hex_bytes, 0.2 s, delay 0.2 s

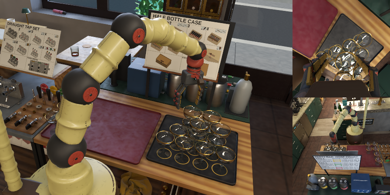R 251 686 1035, 0 100 0, 95 0 33, 100. Camera 944, 4 54 84, 100 -7 0

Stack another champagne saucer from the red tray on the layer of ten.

8E55C18127F38029A32B0
